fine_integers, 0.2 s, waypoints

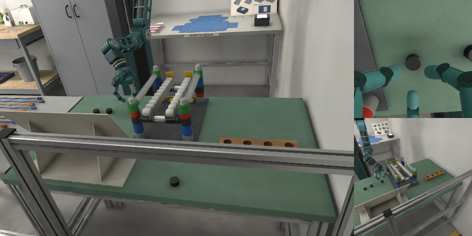R 218 -425 77, 0 1 -100, -97 26 0, 39, tips 0 -28 152, 24 14 151, -24 14 151. Base. Camera 1073 -1198 664, -51 67 -54, 83 55 -11
21848,-42488,7734,-19099,24927,92,3867,0,-2831,15165,2368,1367,15113,-2360,1363,15108,0,0,0

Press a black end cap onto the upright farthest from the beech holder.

21848,-42488,7534,-19278,24830,-14,4476,0,-3039,15232,2655,1560,15195,-2663,1564,15190,1,0,0
